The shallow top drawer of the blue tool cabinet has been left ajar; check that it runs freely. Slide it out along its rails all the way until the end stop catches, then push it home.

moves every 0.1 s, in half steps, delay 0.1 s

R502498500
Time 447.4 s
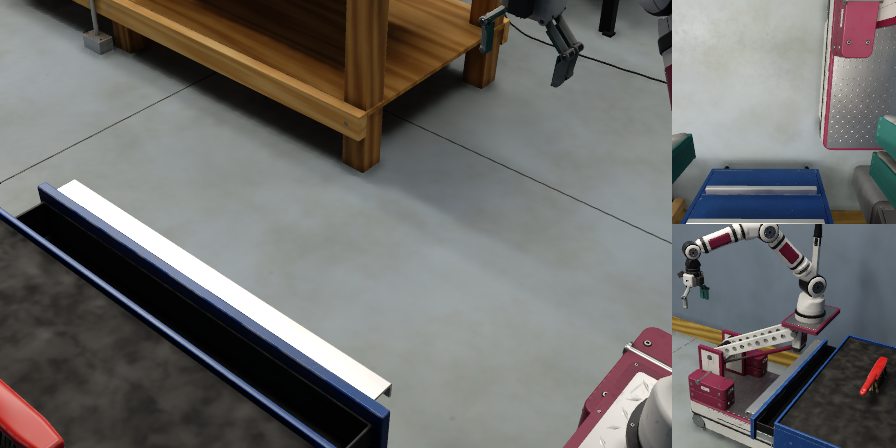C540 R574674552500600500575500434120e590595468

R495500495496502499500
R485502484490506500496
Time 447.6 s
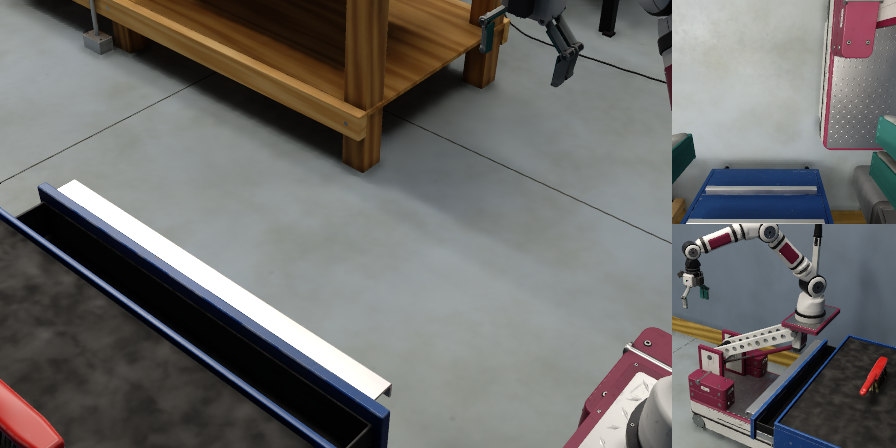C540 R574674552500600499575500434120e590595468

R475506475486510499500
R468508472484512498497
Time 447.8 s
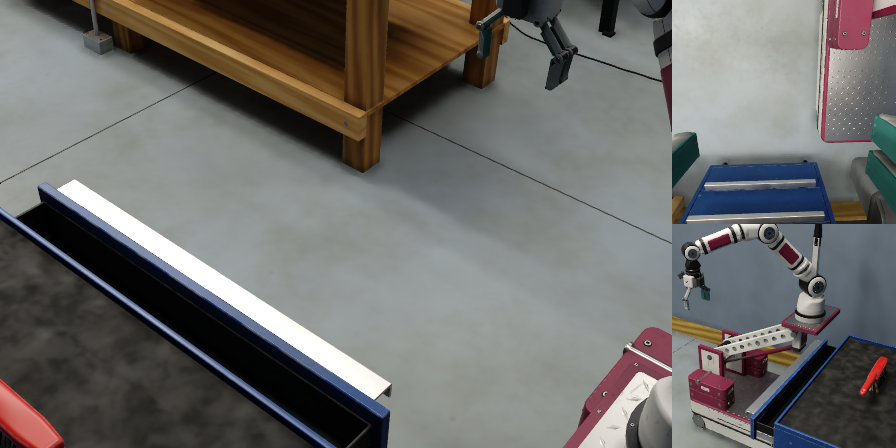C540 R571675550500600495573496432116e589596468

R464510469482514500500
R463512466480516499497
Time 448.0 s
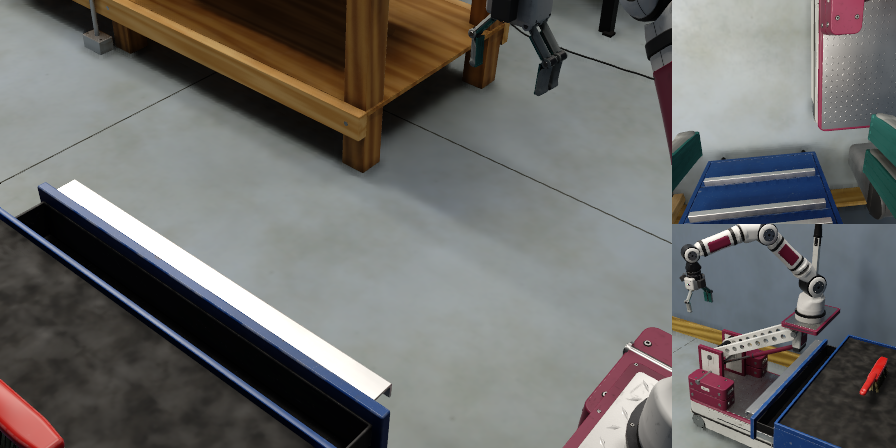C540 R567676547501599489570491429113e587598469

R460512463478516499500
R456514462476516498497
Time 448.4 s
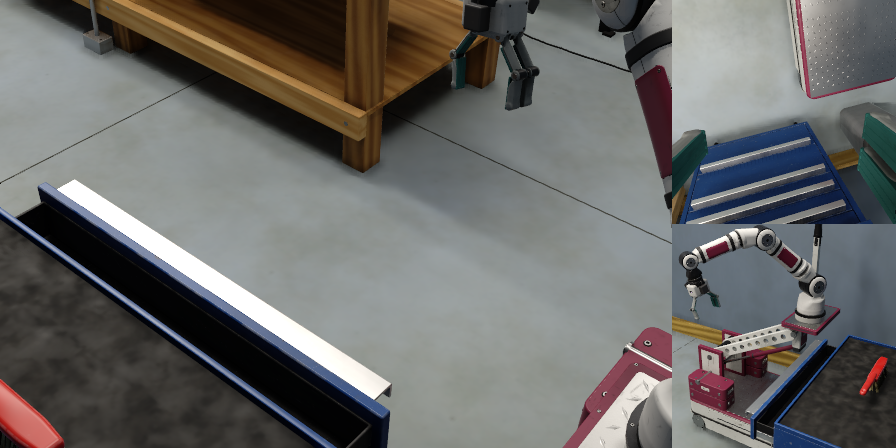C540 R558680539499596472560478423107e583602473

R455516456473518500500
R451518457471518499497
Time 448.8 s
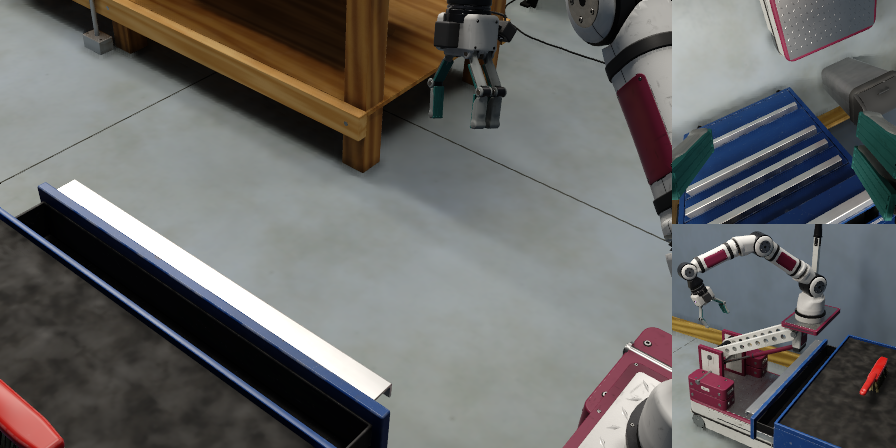C540 R547684529495588453549461422100e578608477

R442516451469522499500
R443518453469520499496
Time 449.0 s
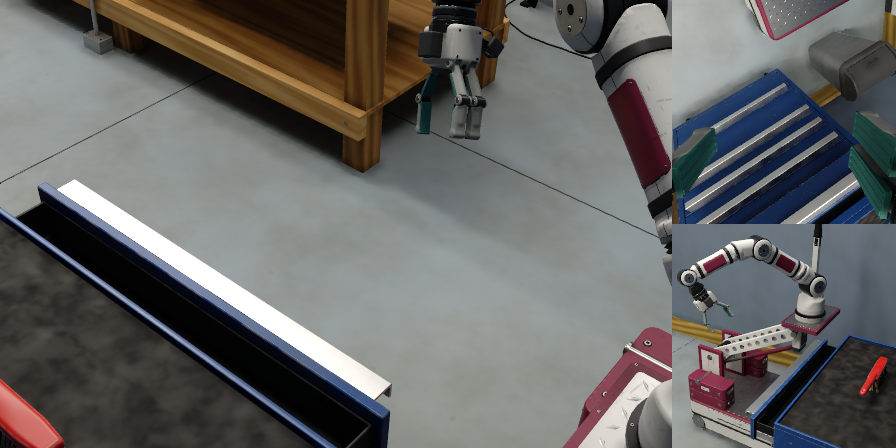C540 R540686524491582444542452423096e576612478

R444518451469520499500
R444516449469522499496
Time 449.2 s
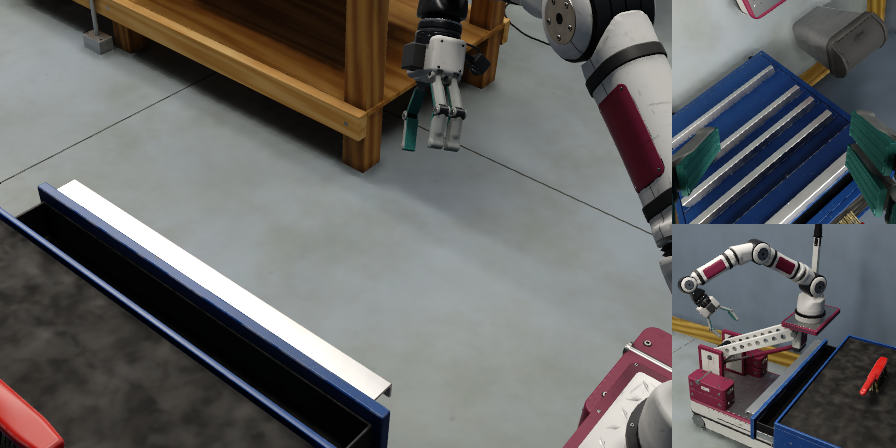C540 R534688519487575436535443426092e574615480

R444514449469522499500
R442516451469522499496
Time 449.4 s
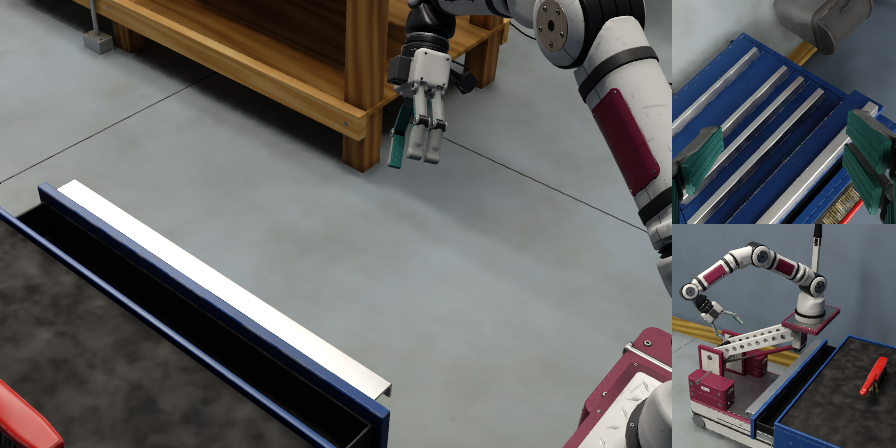C540 R527690513482568429529434430088e572618481

R441516455469522499500
R441516457469522499497
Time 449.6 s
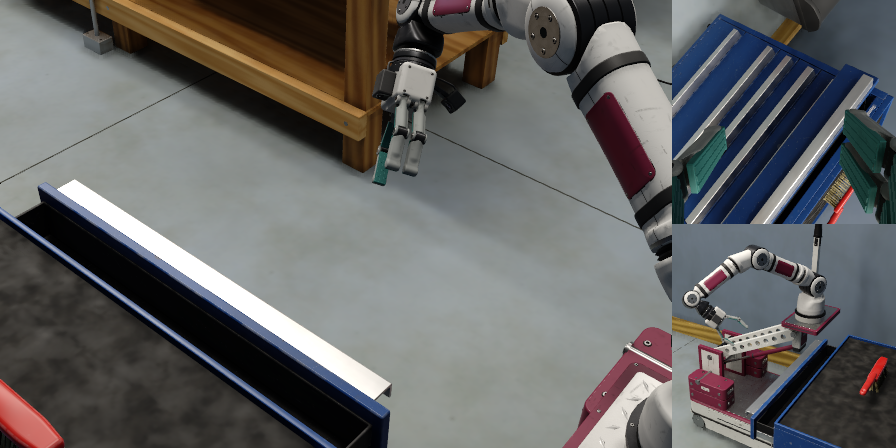C540 R521692508477559423523426436085e570621482

R445514454469522499500
R448512452469522499496
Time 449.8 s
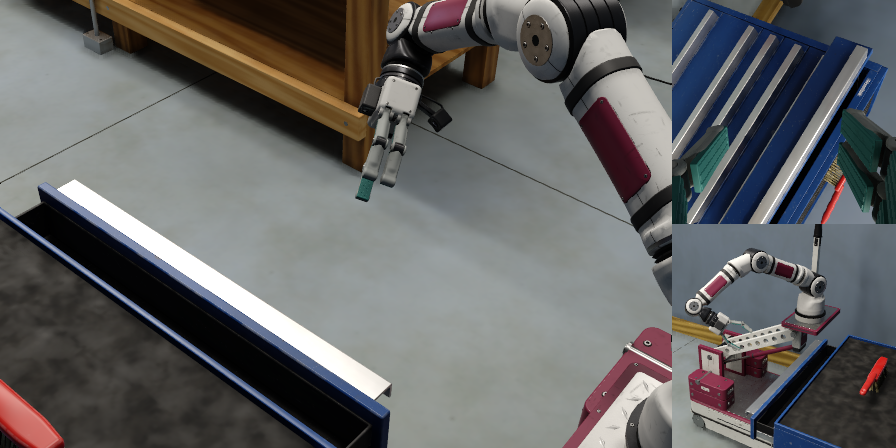C540 R514694503471550419517419444082e569624483

R450512453471522499500
R451514455471522499497
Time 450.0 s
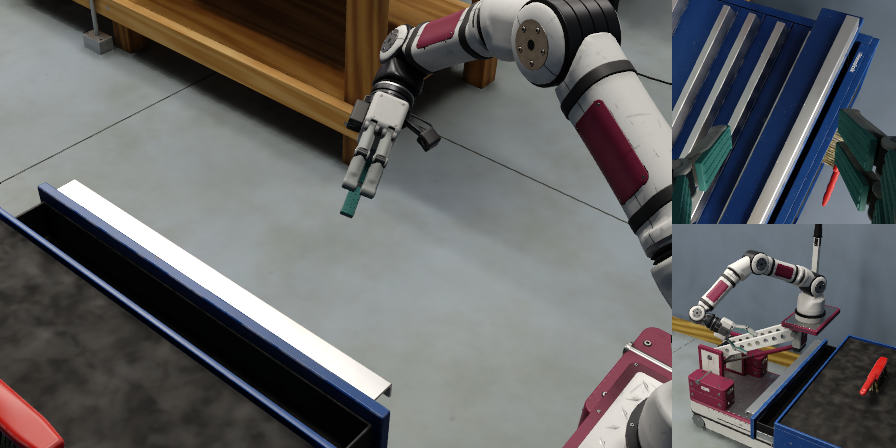C540 R508696498465541416512413452078e568626484

R451514455471522499500
R452512460473520500497
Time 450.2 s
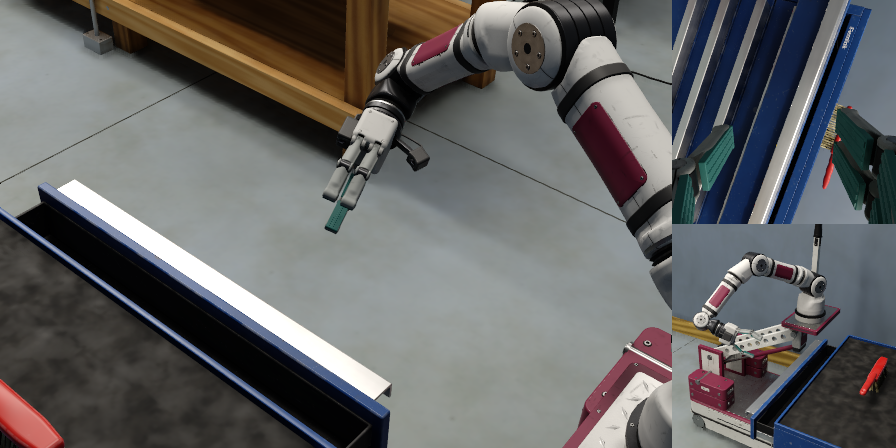C540 R502698493458532415508408462075e567627484

R452510461476518498500
R452510461476518498497
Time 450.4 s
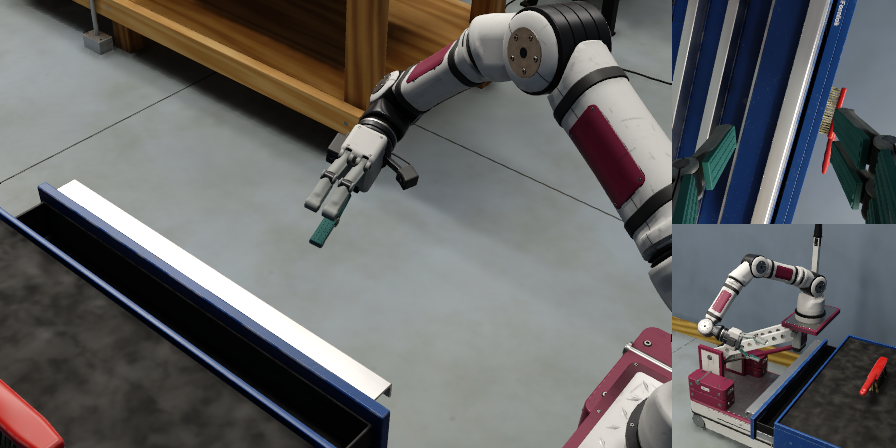C540 R497699489452523416505405470072e566629484

R456510462478518499500
R458510463480516499500
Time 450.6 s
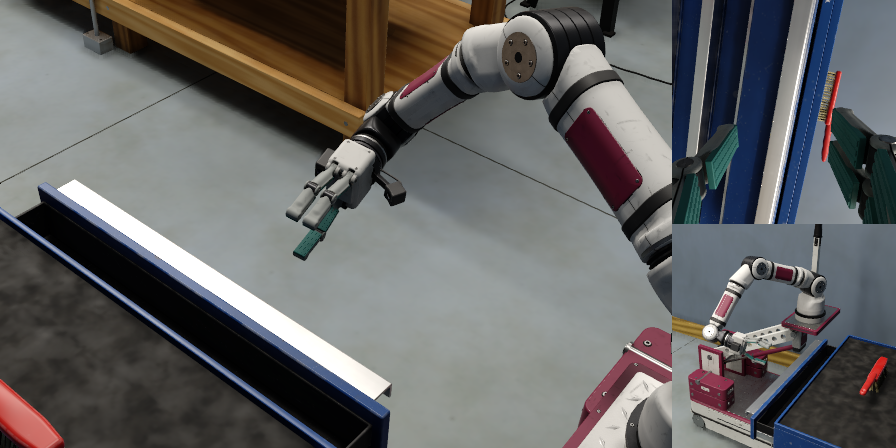C540 R491701484447516417503402479069e564631485

R461510466480516499500
R464510471482514500496
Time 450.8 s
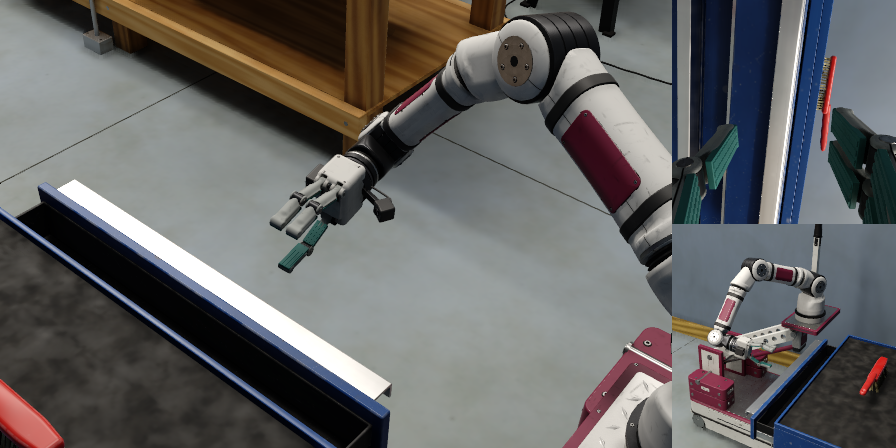C540 R486702481442510419501401487069e563632485

R467508475484512500500
R470506478486512499500
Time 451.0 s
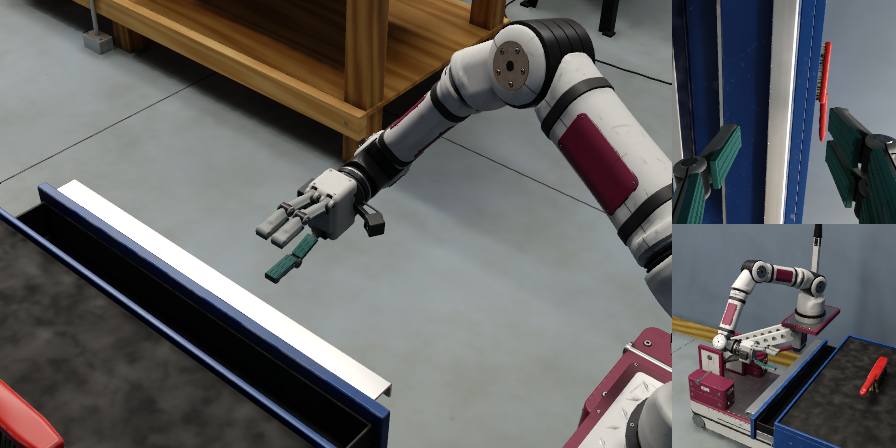C540 R482704478438505422500400494065e562634485

R481504485490508500500
hold
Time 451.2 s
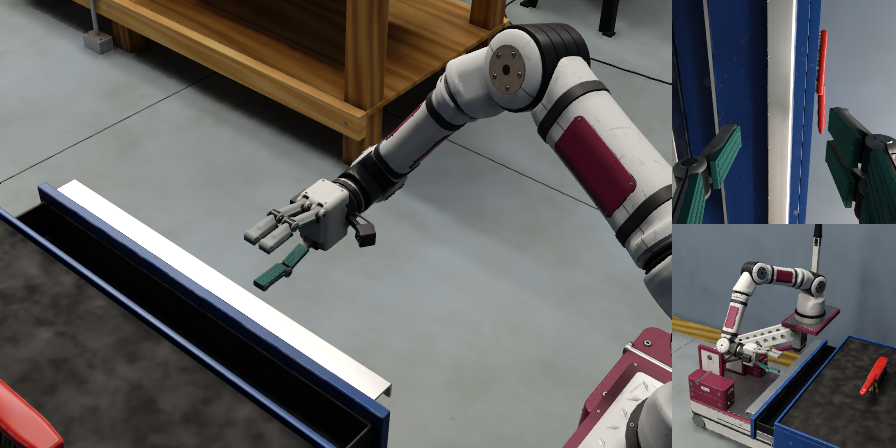C540 R479705475435501424500400499065e561636485

hold
hold
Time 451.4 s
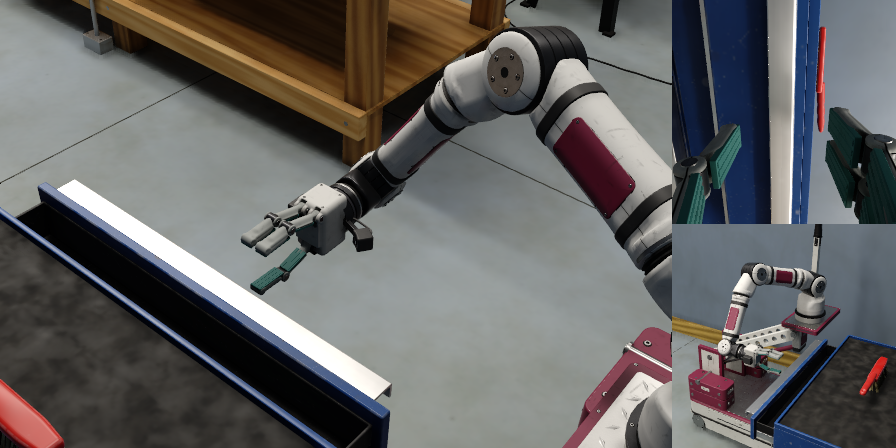C540 R479705475434500425500400500065e561637485

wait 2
R502494499
hold
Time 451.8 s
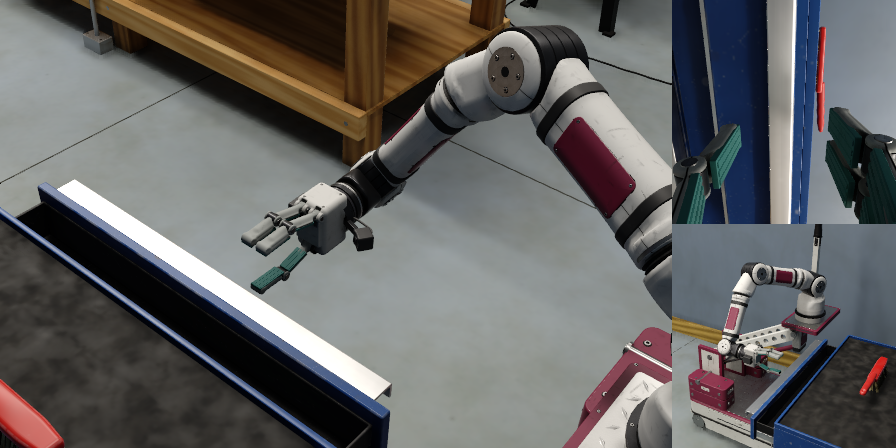C540 R479705475434500425500400500065e561637485

hold
R504496501
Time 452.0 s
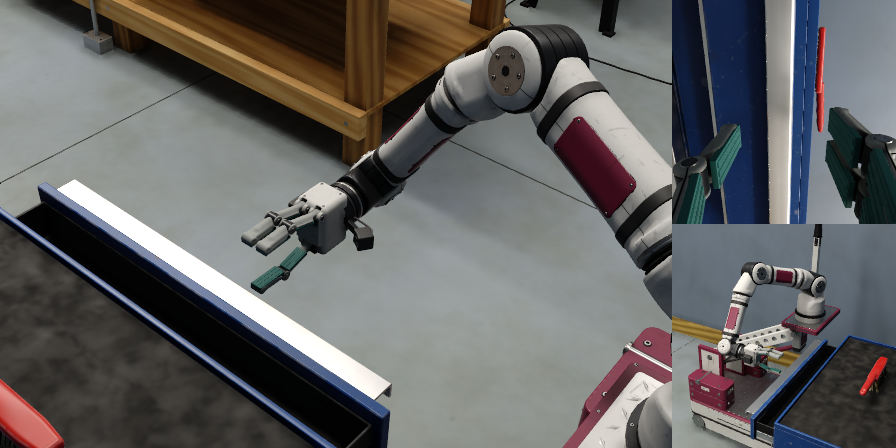C540 R479705475434500425500400500065e561636485

hold
R500496498500500500497
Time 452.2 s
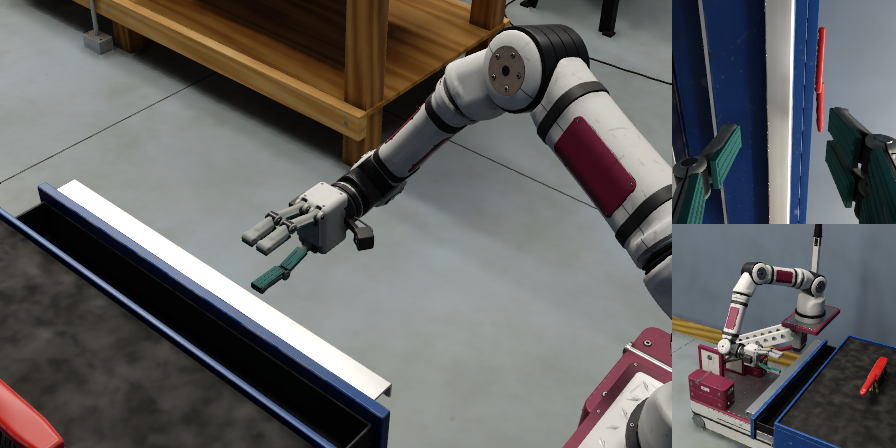C540 R479705475434500425500400500065e561636485

R491496486
R482498473500500500494
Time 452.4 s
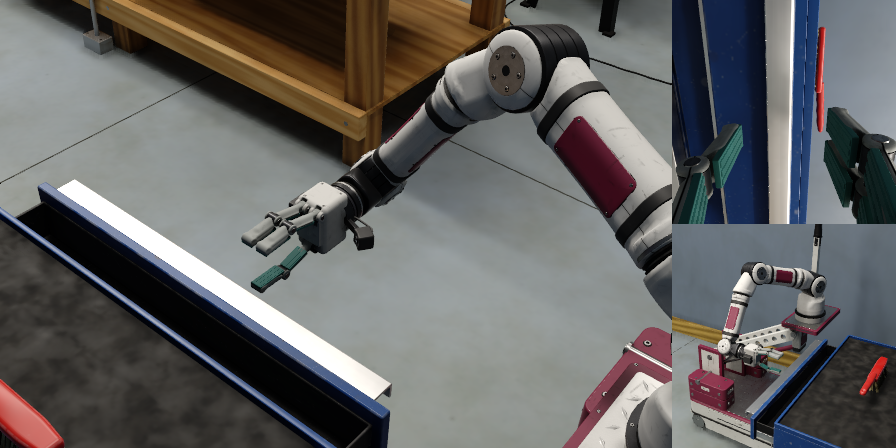C540 R479705475434500425500400500062e561636485

R476498465
R474500463500500500494
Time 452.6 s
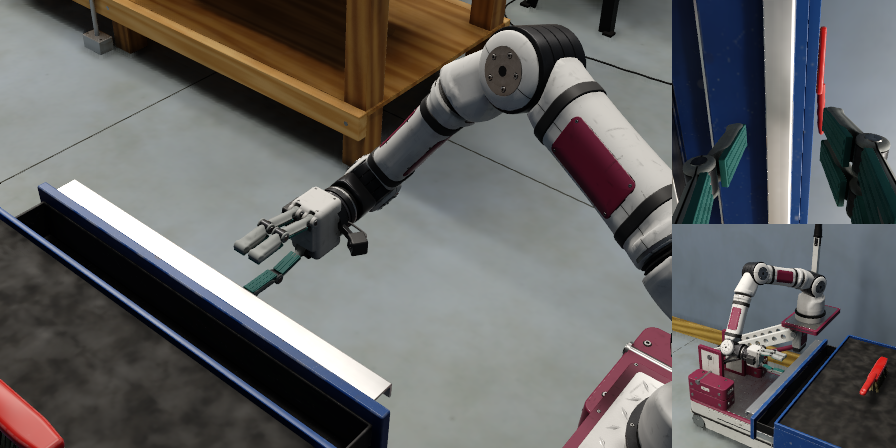C540 R476705471434500425500400500056e560636484

R472498464
R473496469500500500494
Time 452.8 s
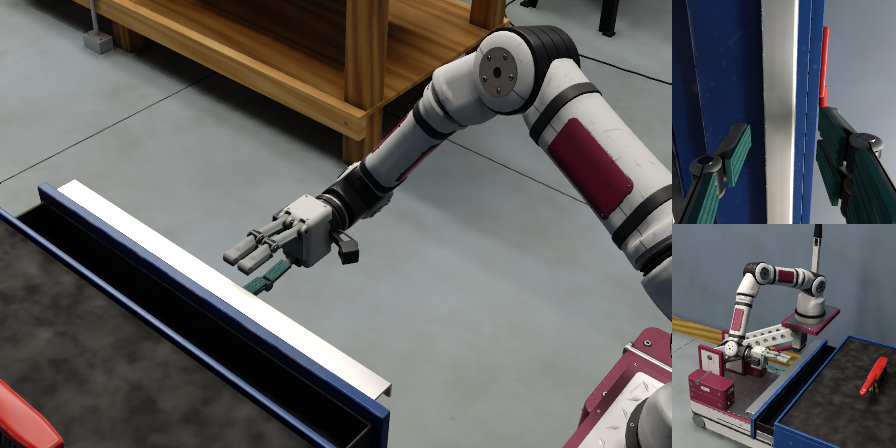C540 R473705467434500425500400500050e558635483

R479496474
R486496480
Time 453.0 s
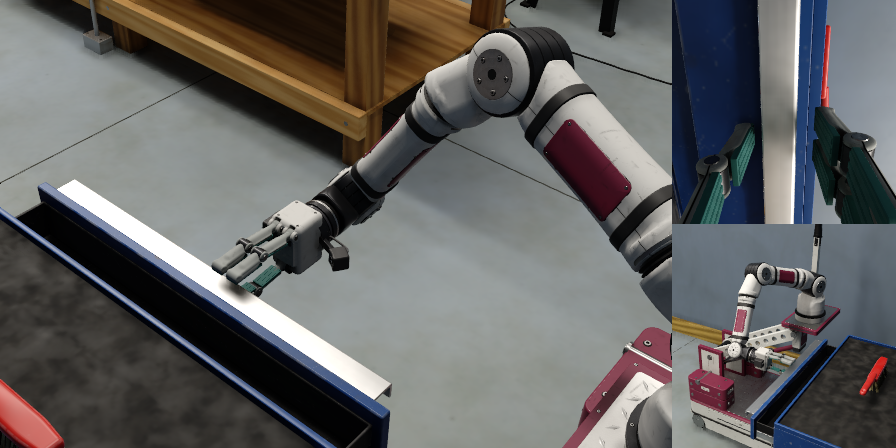C540 R470705464435500424500400500044e556635482

R494496490
hold
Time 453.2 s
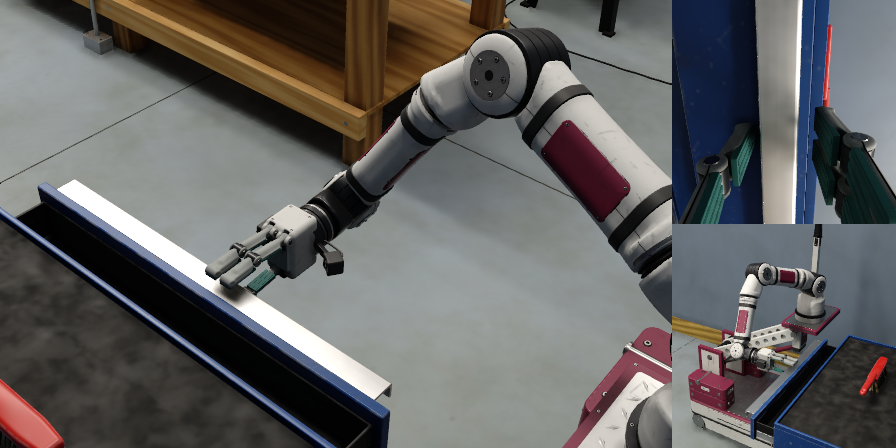C540 R468705462434500424500400500044e555635481

hold
R502496499500500500460
R502496499500500500460
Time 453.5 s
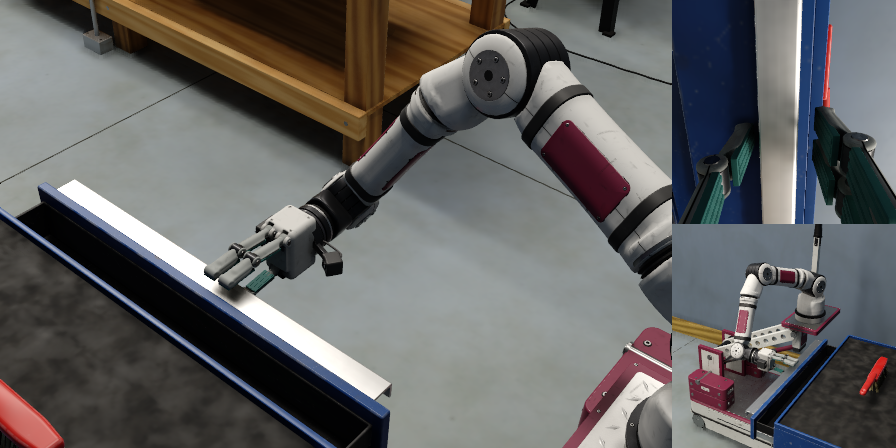C540 R468705462434500424500400500044e554635481

R502496500500500500460
R502496500500500500469
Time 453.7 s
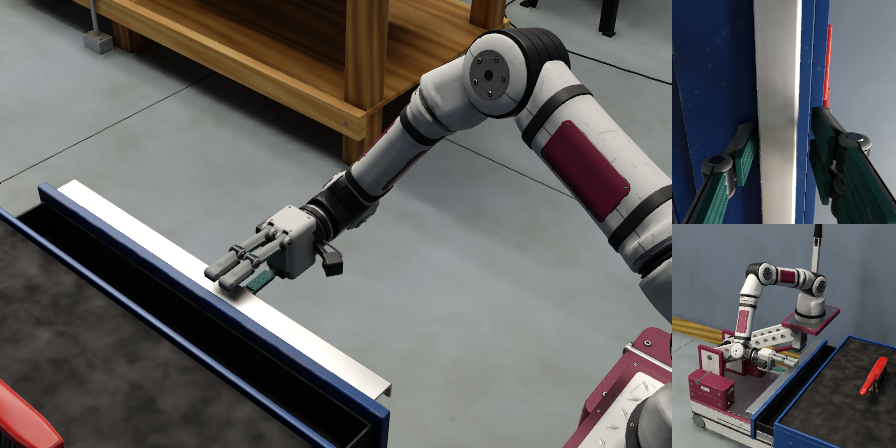C540 R468705462434500425500400500031e554635481

hold
hold
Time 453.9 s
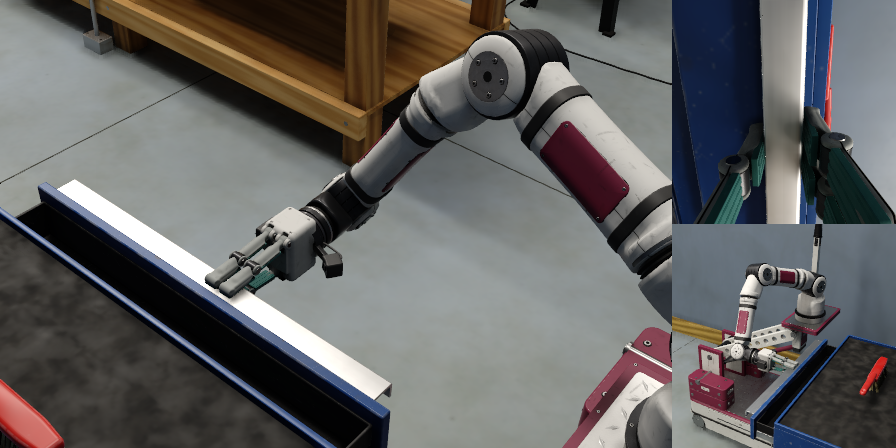C540 R468706462434500425500400500023e554636481

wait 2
R505490503
R508492508
R515492516
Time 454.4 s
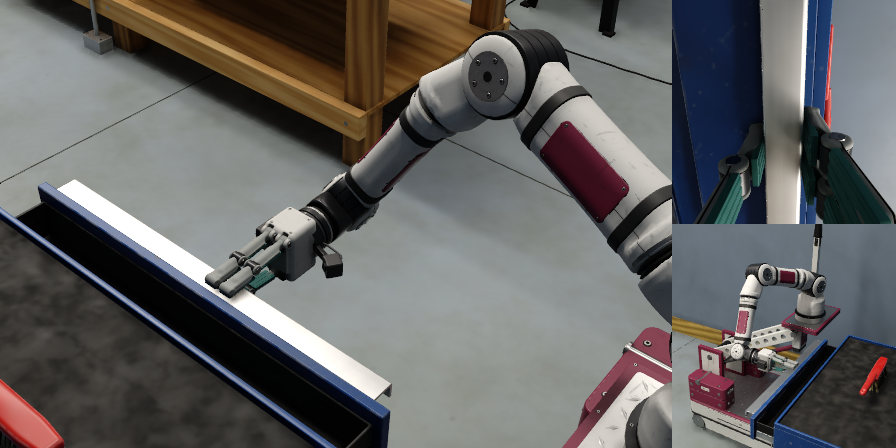C540 R468706462434500425500400500023e554636481

R521492522
R524492527
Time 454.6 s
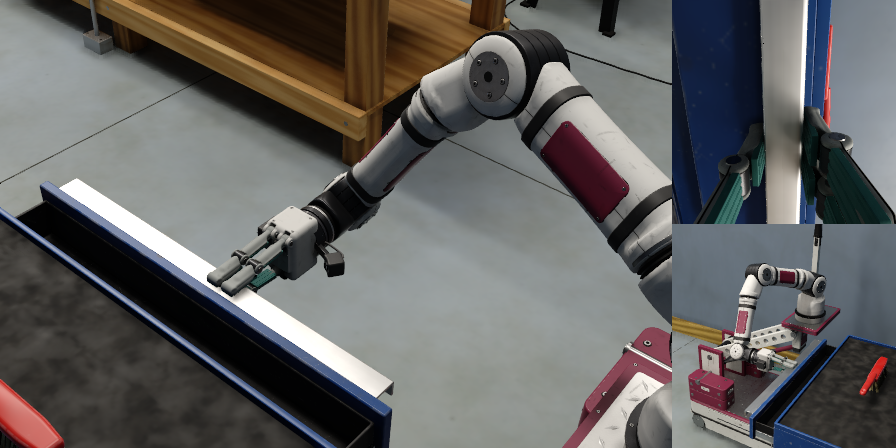C540 R469706463434500424500400500023e555636482

R528492529
R531492532
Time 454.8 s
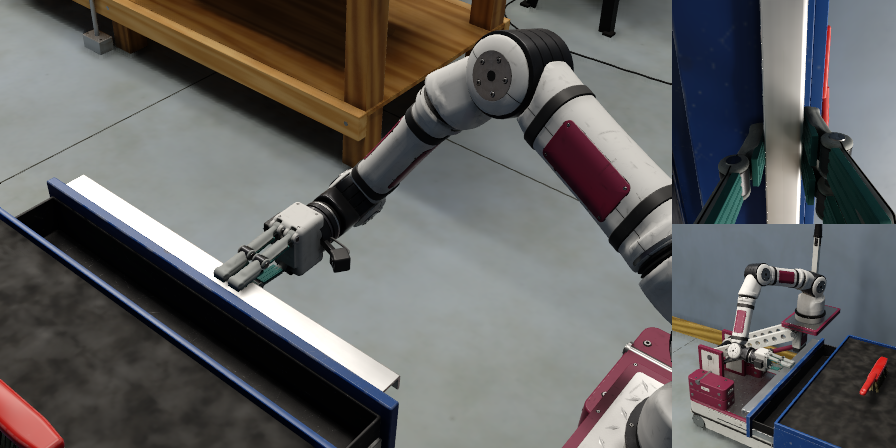C540 R471706466434500424500400501023e556636482

R535494535
R535494535
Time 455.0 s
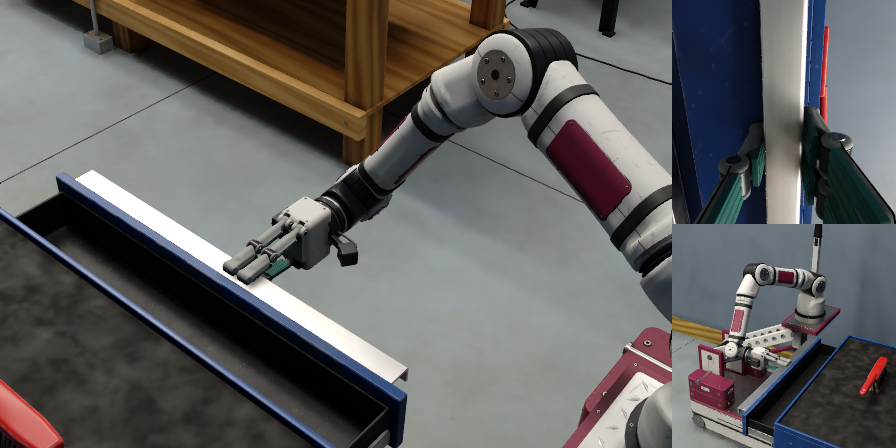C540 R474706469435499424500400501023e558636484

R533494533
R531494532
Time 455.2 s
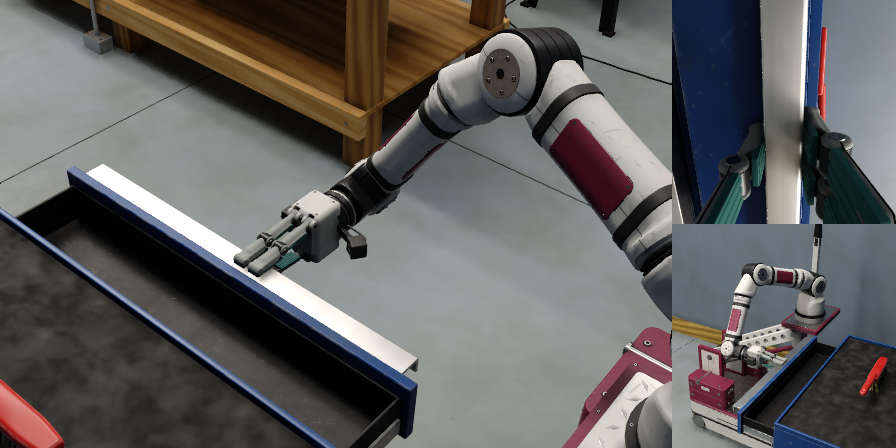C540 R477706473435499424500400501023e560637485

R533494533
R535494535
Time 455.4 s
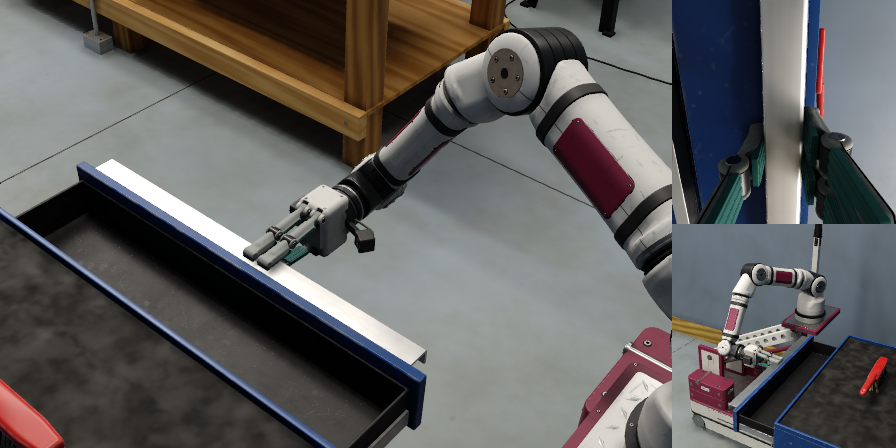C540 R480706476435499424500400501023e561637486

R535494535
R533494533
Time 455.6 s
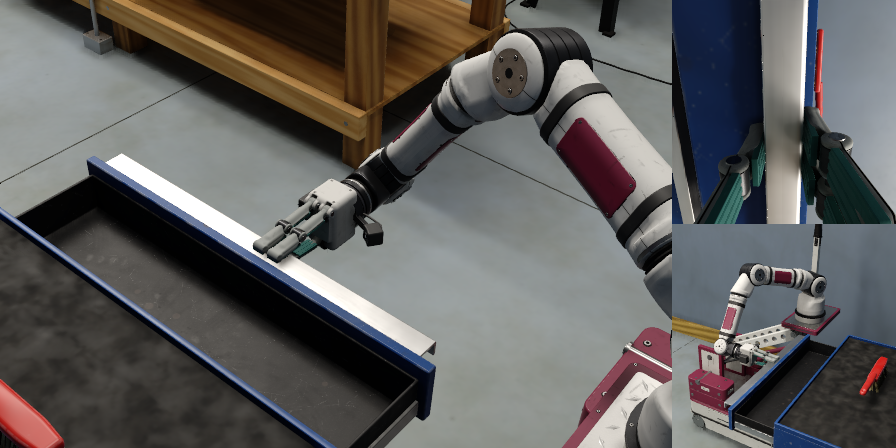C540 R483706479435499424500400501023e563638487

R529494532
R524494527
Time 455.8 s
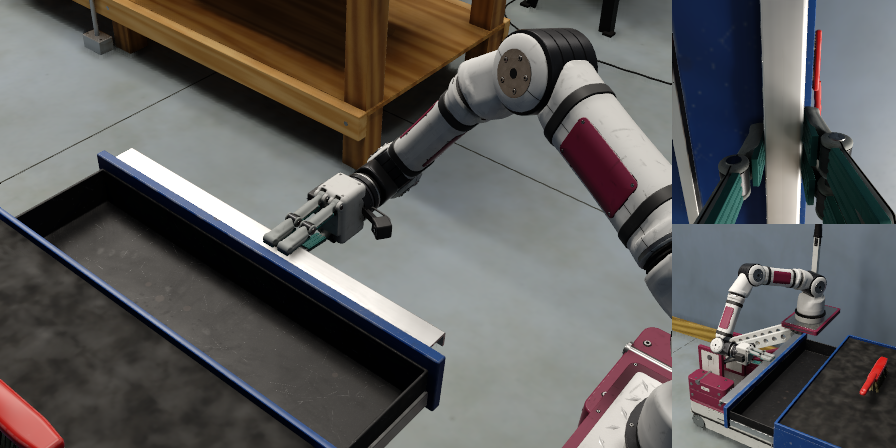C540 R486706483435499424500400501023e565639488

R523494524
R520494519
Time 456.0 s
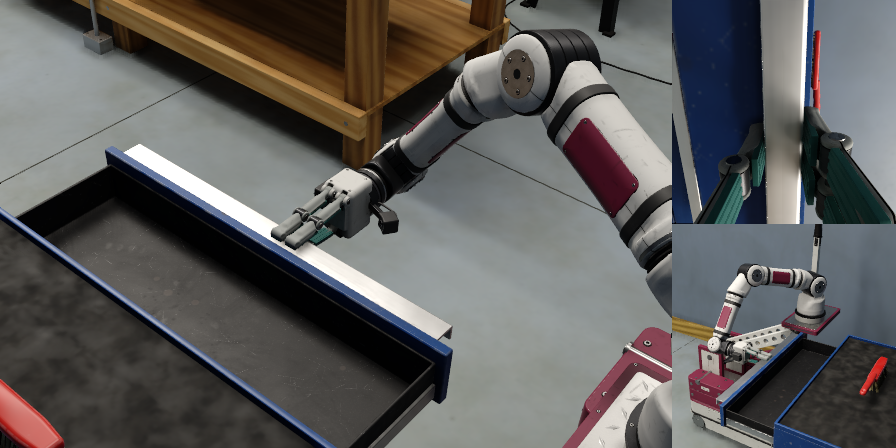C540 R489706486435499424500400501023e566640489

R515492514502502499500
hold
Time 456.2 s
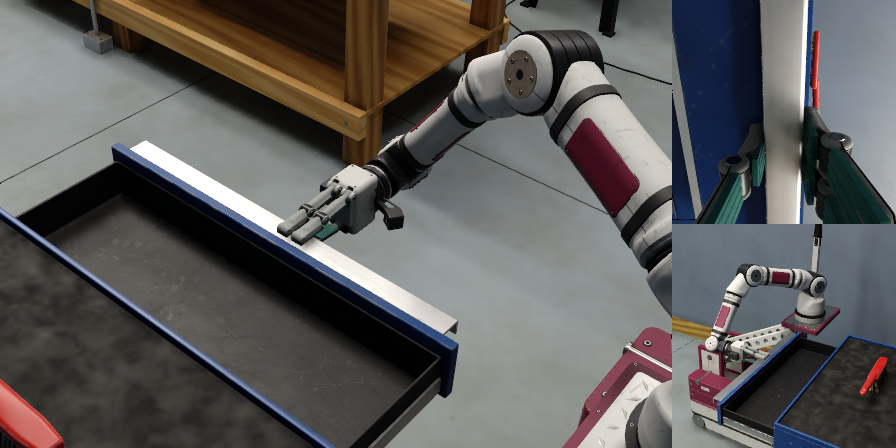C540 R490706488435499424501400501023e568640490

R505492503
hold
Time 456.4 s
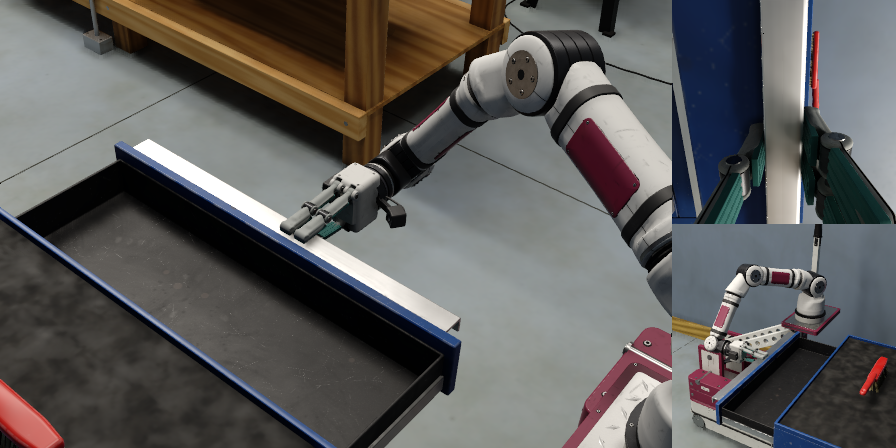C540 R491706488435499424501400501023e568640490

hold
R512494511
R520494519
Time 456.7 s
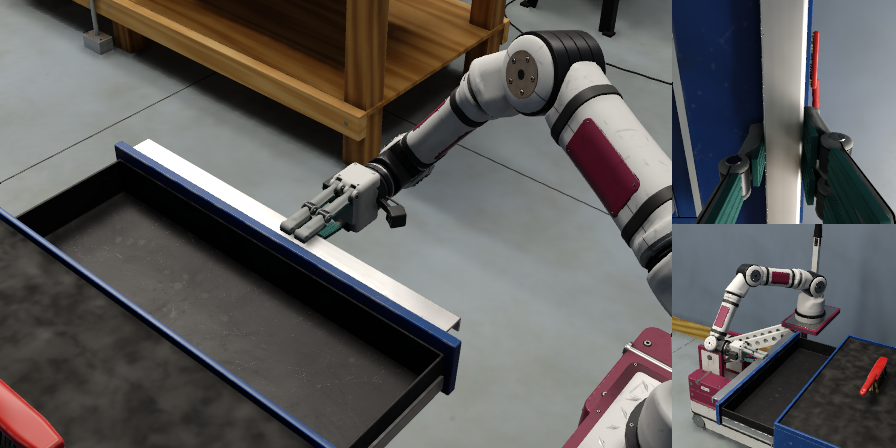C540 R491706489435499424501400501023e568640490

R523496524
R521496522
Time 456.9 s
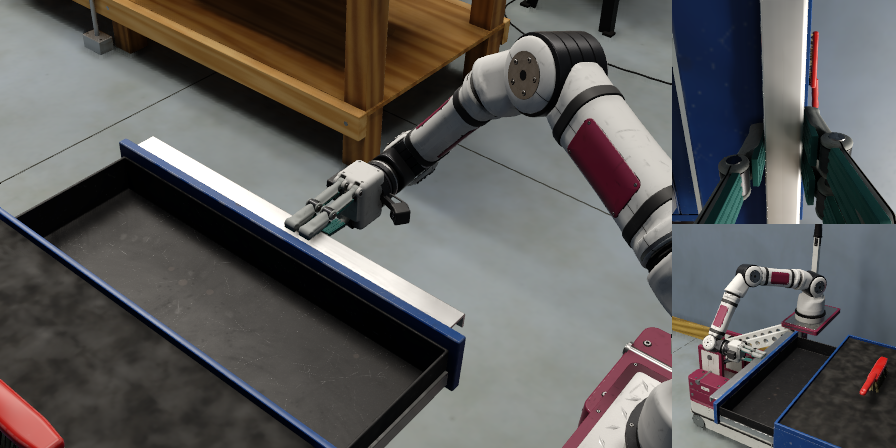C540 R493706491435499424501400501023e569641490

hold
hold
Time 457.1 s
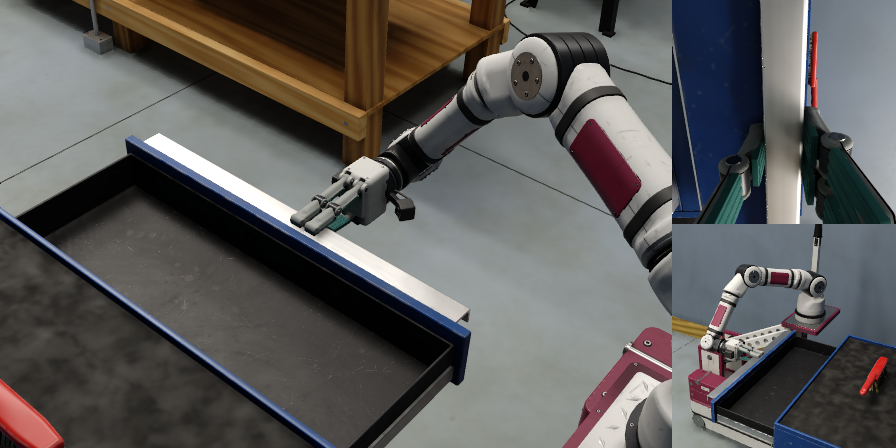C540 R495706493435499424501400501023e570642491

hold
R510496509
R517496516
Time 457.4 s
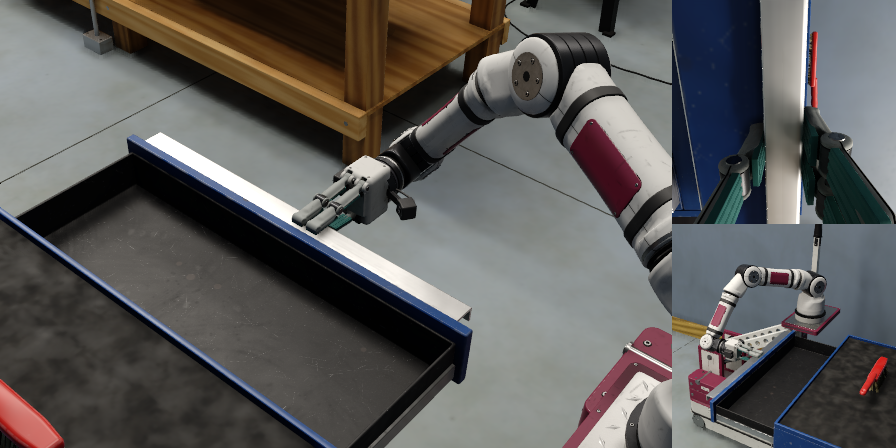C540 R495706493435499424501400501023e570642491

R521496522
R520496521
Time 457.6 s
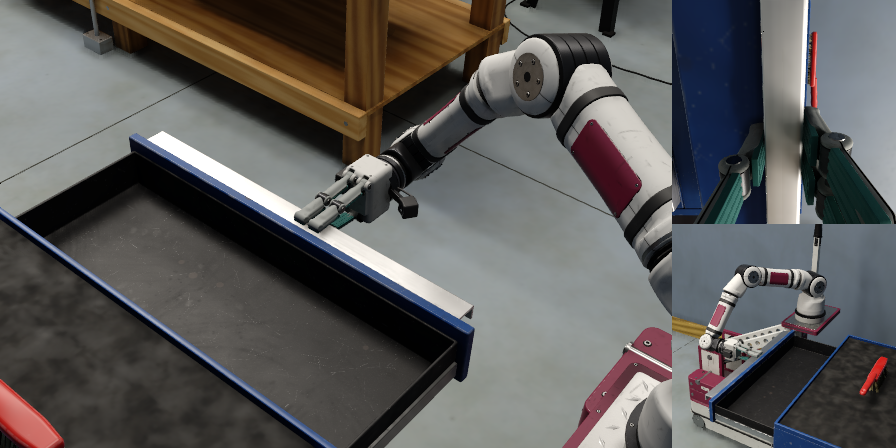C540 R496706494435499424501400501023e571642492

R515496514
hold
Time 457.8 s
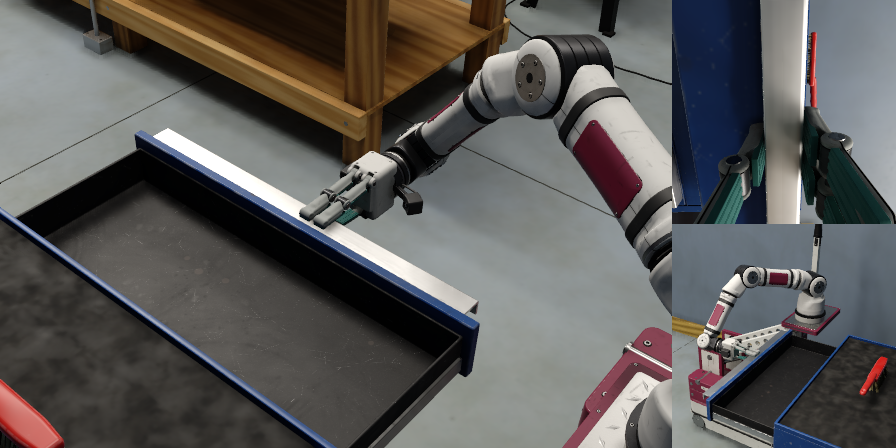C540 R498706496435499424501400501023e572643492

hold
hold
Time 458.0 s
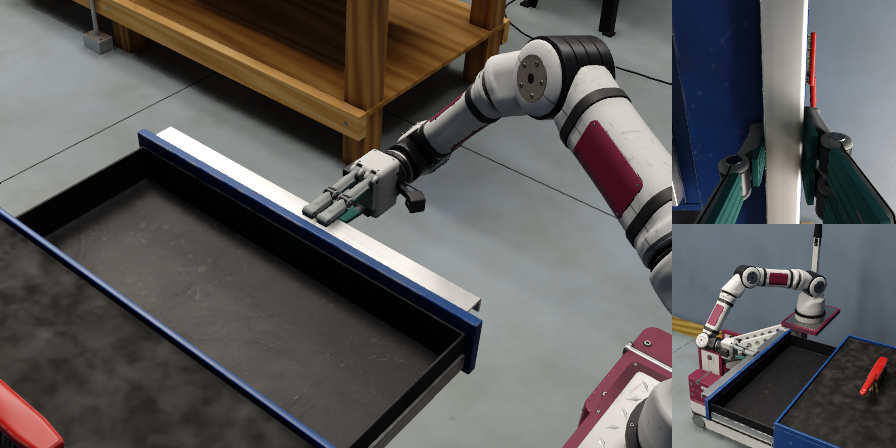C540 R498706497435499424501400501023e572643492

R508496510
R514494518
R519494523
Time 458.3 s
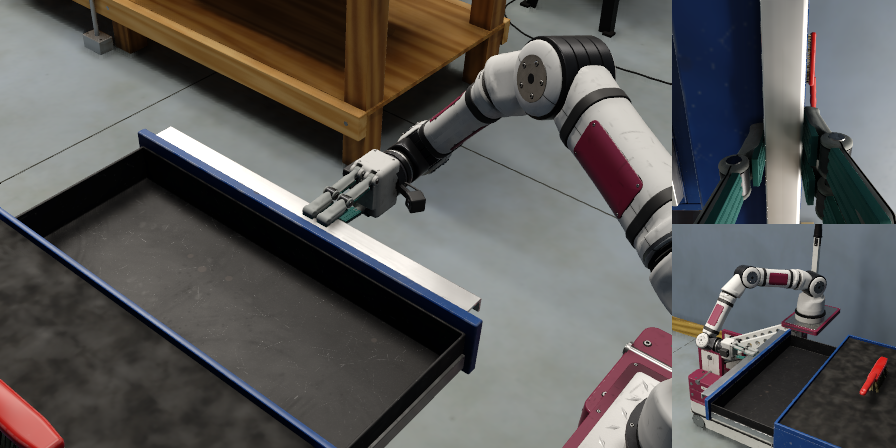C540 R499706497435499424501400501023e572644492

R518494521
R511494513
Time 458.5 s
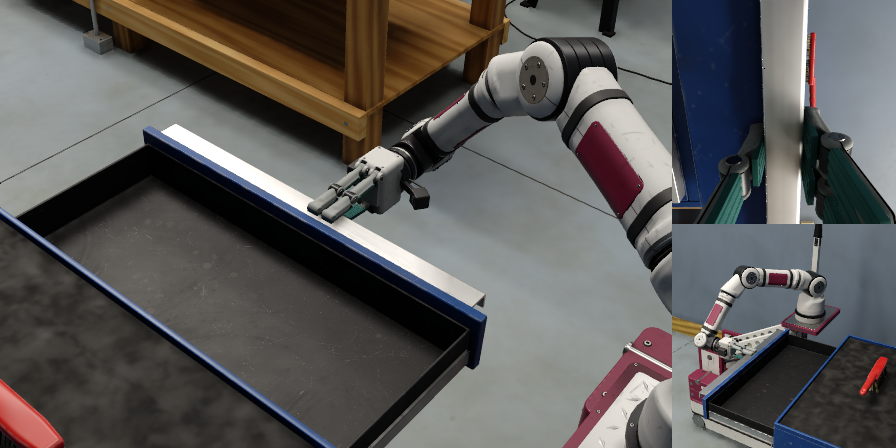C540 R501706500435499424501400501023e573644493

R506494508
hold
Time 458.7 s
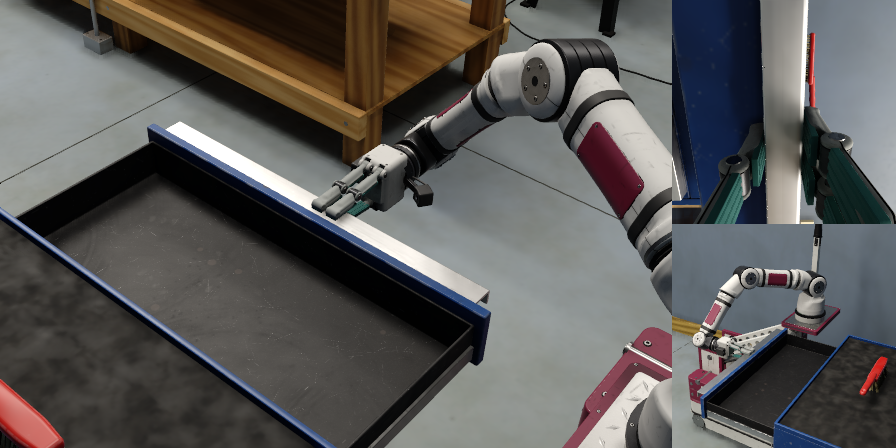C540 R502706501435499424501400501023e574645493

hold
R508494510
R516496518
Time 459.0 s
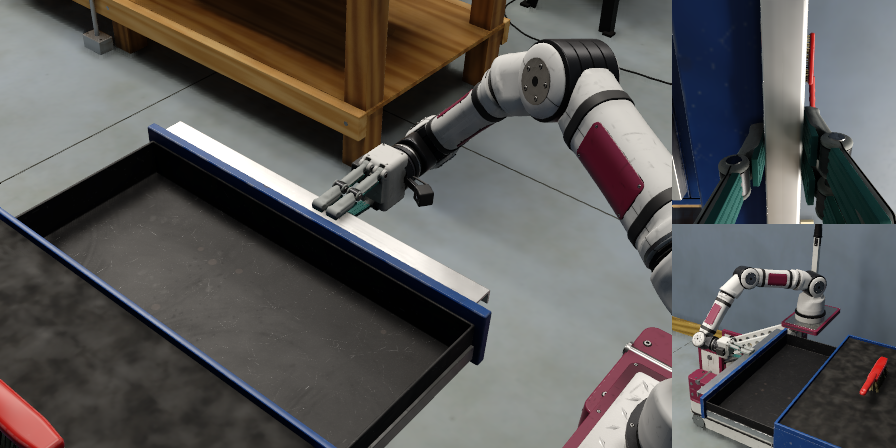C540 R502706501435499424501400501023e574645493

R521496524
R519496523
